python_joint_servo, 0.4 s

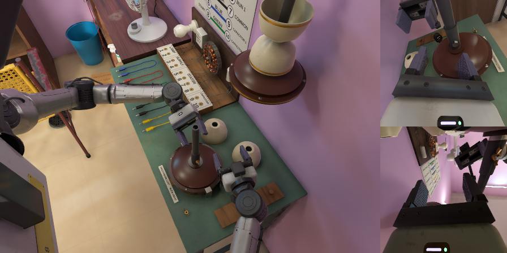R joints 42 21 -55 84 111 -35 107, 568 44 151, 19 97 -15, -98 18 -10, 76. L joints 30 42 -40 90 123 -62 67, 508 170 124, 1 -97 -25, -86 12 -50, 67. Torso joints 325. Base. Camera 308 -250 866, 23 52 -83, 90 -43 -2
right.servo_j([0.735, 0.366, -0.957, 1.467, 1.937, -0.616, 1.868])
right.gripper.move(0.076)
left.servo_j([0.526, 0.733, -0.694, 1.567, 2.149, -1.090, 1.178])
left.gripper.move(0.067)
torso.move(0.325)
base.move(0.000, 0.000, 0.000)

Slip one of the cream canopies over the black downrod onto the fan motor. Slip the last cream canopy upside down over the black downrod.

right.servo_j([0.826, 0.231, -1.013, 1.183, 1.828, -0.469, 2.035])
right.gripper.move(0.094)
left.servo_j([0.731, 0.755, -0.848, 1.552, 1.889, -1.114, 1.412])
left.gripper.move(0.094)
